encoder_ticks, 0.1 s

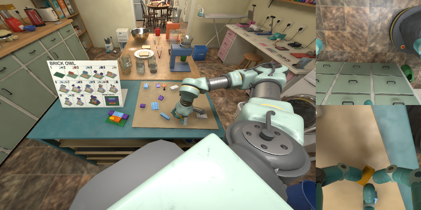R joints 75 76 -94 138 -136 97 120, 302 -334 907, 0 0 -100, -8 100 0, 16, tips 0 -19 133, 12 9 132, -13 8 131. L joints 104 80 -85 117 -128 133 -100, 358 428 1095, 0 0 -100, 0 -100 0, 142, tips 0 82 147, 71 -41 147, -71 -41 147. Torso joints 407. Base. Head -32 50. Camera 89 -40 1438, 54 -34 -77, -53 -85 0
2896,2915,983,3621,500,3149,3409,16,0,-19,133,12,9,132,-13,8,131,3229,2961,1075,3383,591,3556,909,142,0,82,147,71,-41,147,-71,-41,147,407,0,0,2048,1685,2617

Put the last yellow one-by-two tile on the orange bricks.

2900,2916,984,3622,503,3152,3406,15,0,-16,131,13,8,132,-14,7,132,3229,2961,1075,3383,591,3556,909,142,0,82,147,71,-41,147,-71,-41,147,407,0,0,2048,1686,2617
